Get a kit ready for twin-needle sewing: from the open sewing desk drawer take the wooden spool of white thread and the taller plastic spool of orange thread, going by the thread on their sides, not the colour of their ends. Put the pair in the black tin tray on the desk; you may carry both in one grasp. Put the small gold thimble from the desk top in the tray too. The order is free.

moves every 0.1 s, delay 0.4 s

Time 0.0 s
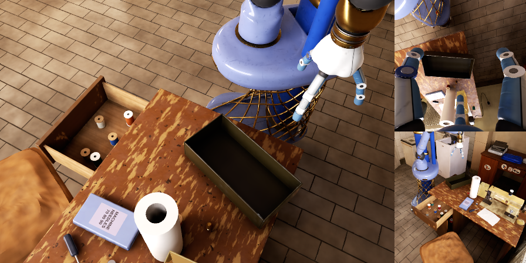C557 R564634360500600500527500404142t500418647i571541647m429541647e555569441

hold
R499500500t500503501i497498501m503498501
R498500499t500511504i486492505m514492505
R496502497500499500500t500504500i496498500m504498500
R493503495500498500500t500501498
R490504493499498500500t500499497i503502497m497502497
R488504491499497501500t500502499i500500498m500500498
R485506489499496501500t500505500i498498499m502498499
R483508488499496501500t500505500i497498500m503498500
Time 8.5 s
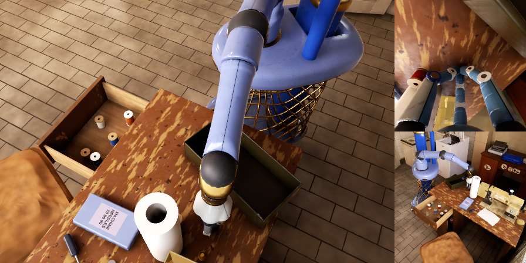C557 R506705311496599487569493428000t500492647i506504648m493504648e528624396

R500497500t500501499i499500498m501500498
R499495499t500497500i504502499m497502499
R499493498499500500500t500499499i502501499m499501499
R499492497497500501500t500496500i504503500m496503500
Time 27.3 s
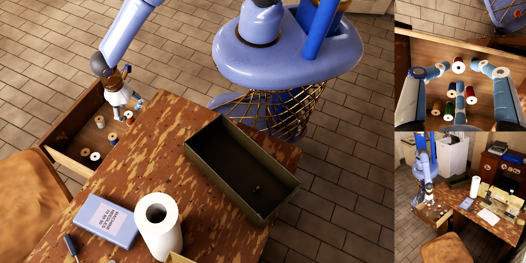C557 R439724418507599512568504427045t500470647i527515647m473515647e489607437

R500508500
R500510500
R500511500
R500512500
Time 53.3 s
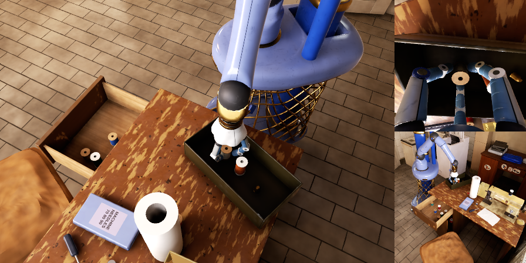C557 R520701363500600500527500404034t500475646i522512647m478513647e536583421

hold
R500499500
R500498500
R500495500
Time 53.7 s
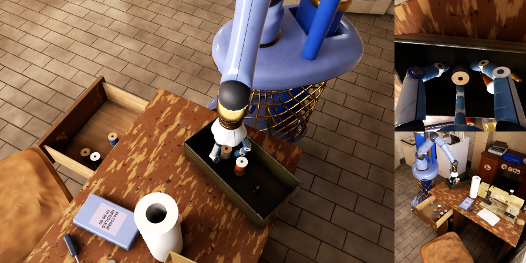C557 R520701363500600500527500404048t500468646i527516647m472516647e536583421

R500491500
R500488500
R500486500
R500483500
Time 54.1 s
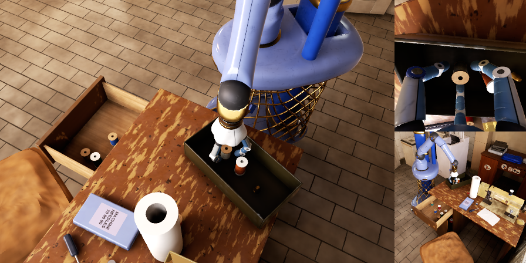C557 R520701363500600500527500404048t500468646i527516647m472516647e536583421

R500481500
R500479501
R499478501
R499477500t500499500i501501500m499500500e507493509
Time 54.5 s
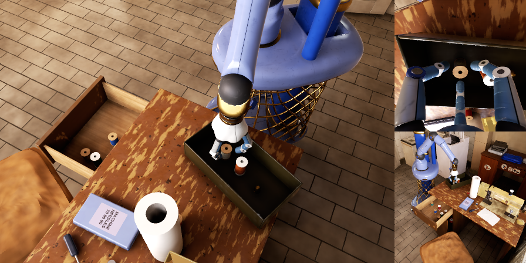C557 R520695363500600500527500404048t500468646i527516647m472516647e536581423

R499478500
R500477499t500496500i504502500m496502500
R500477500
R500477500t500495500i505502500m496502500
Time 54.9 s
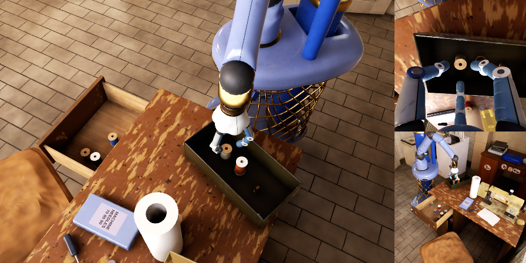C557 R519687363500600500527500404048t500468646i527516647m472516647e537578427

R500477500t500496500i504502500m496502500
R500477500t500496500i504503500m496502500
R500478500t500495500i504503500m496503500
R500478500i504503500m496502500
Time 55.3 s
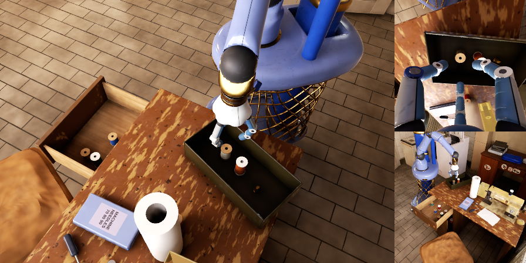C557 R519677363500600500527500404056t500464646i531518647m469518647e540575431

R500477500t500495500i505503500m495503500
R500477500t500496500
R500479501t500494500i505503500m495503500
R500481500
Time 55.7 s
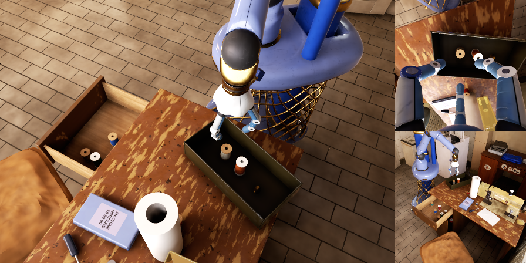C557 R519668363500600500527500404066t500459646i535521647m465520647e541573434

R500482500t500494500i505503500m495503500
R500484500
R500487500t500494500i505503500m495503500
R500491500t500496500
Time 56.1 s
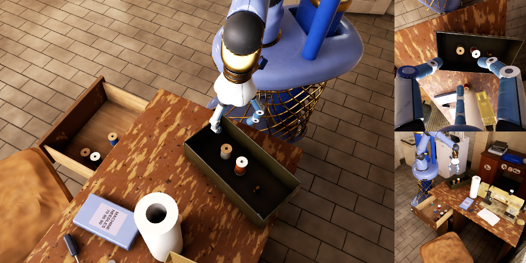C557 R519658363500600500527500404078t500453646i540524647m459523647e541571437

R500494500t500494500i506503500m494503500
Rt500496500
R500498500
hold
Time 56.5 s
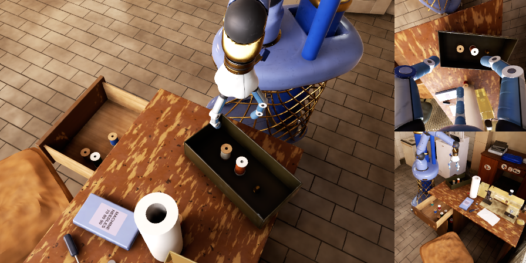C557 R519652363500600500527500404090t500447646i545526647m455526647e542571439

hold
hold
hold
hold
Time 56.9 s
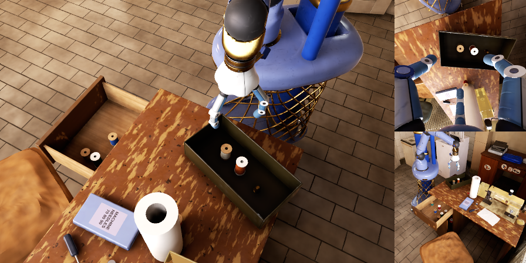C557 R519651363500600500527500404099t500442646i550529647m450529647e542571439

R500500500
hold
hold
hold
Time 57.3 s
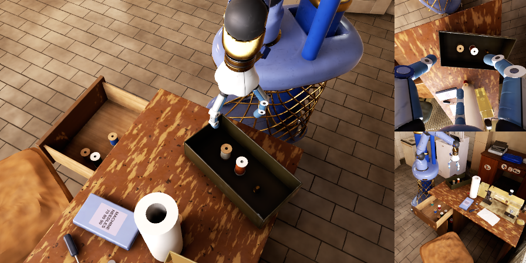C557 R519651363500600500527500404100t500442646i550529647m450529647e542571439

hold
hold
hold
hold
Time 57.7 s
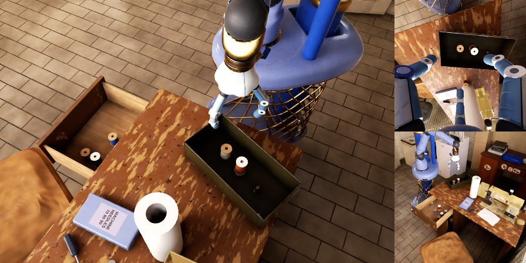C557 R519651363500600500527500404100t500442646i550529647m450529647e542571439

hold
hold
hold
hold
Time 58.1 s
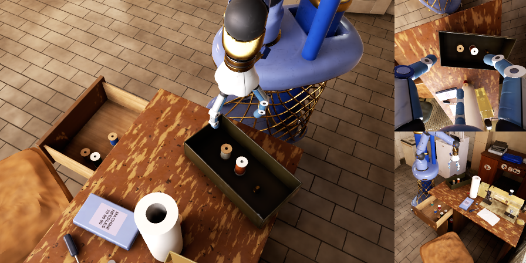C557 R519651363500600500527500404100t500442646i550529647m450529647e542571439

hold
hold
hold
hold
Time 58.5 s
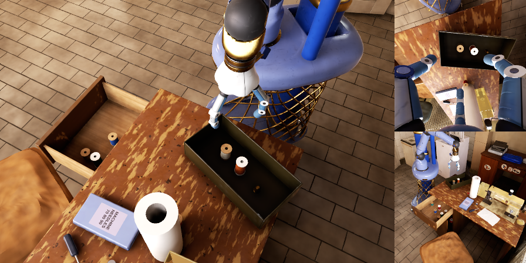C557 R519651363500600500527500404100t500442646i550529647m450529647e542571439

done
